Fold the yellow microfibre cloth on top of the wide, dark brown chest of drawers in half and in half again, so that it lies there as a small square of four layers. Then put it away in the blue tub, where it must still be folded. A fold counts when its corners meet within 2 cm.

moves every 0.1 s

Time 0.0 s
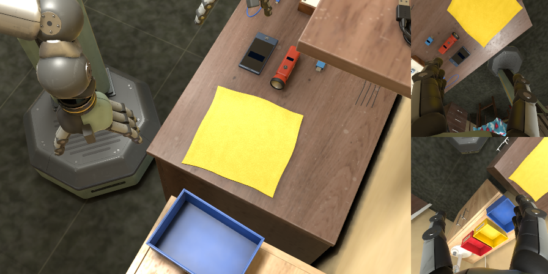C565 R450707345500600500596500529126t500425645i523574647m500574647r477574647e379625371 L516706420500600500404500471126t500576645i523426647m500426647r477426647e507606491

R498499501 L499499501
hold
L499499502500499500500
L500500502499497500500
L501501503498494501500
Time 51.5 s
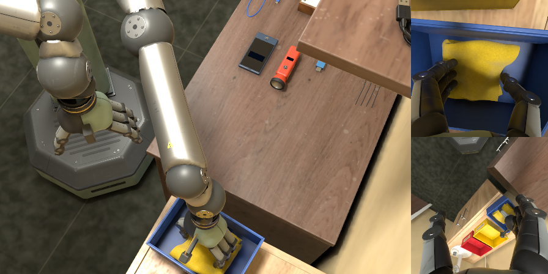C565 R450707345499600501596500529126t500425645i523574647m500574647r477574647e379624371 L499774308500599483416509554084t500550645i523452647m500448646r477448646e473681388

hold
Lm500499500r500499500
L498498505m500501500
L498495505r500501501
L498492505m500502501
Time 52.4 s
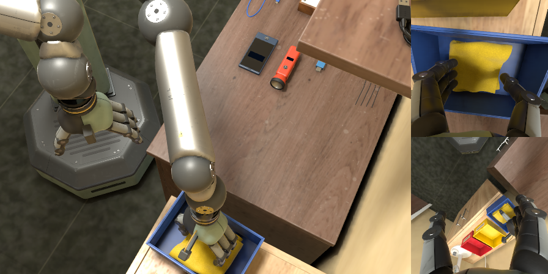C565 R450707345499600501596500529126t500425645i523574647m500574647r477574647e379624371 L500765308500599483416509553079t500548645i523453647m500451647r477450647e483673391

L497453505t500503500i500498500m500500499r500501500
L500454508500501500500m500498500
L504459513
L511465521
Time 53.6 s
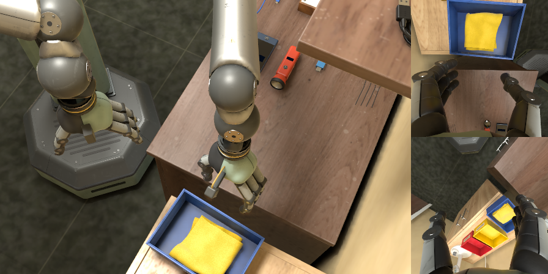C565 R450707345499600501596500529126t500425645i523574647m500574647r477574647e379624371 L513734329499599483416509554081t500550645i523451647m500451647r477451647e513653414

hold
hold
hold
hold
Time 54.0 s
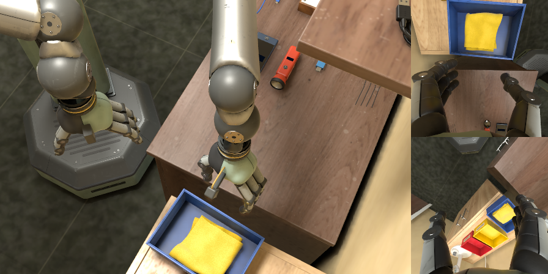C565 R450707345499600501596500529126t500425645i523574647m500574647r477574647e379624371 L513734329499599483416509554081t500550645i523451647m500451647r477451647e513653414

L499500501
hold
L499499501
hold
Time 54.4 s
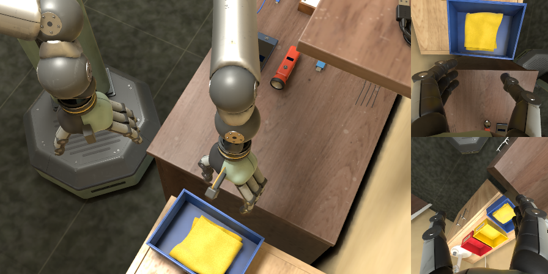C565 R450707345499600501596500529126t500425645i523574647m500574647r477574647e379624371 L513735329499599483416509554081t500550645i523451647m500451647r477451647e513653414

hold
hold
hold
hold
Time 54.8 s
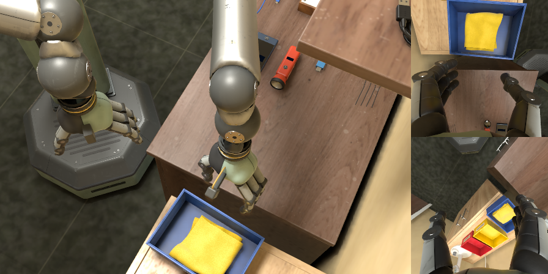C565 R450707345499600501596500529126t500425645i523574647m500574647r477574647e379624371 L513735329499599483416509554081t500550645i523451647m500451647r477451647e513653414

hold
hold
hold
hold
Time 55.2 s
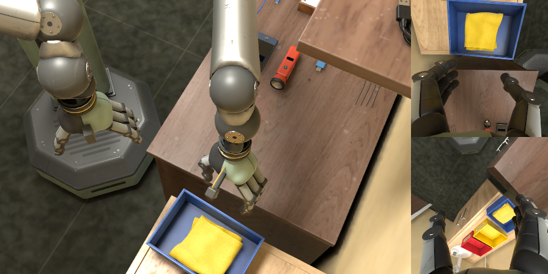C565 R450707345499600501596500529126t500425645i523574647m500574647r477574647e379624371 L513735329499599483416509554081t500550645i523451647m500451647r477451647e513653414

done
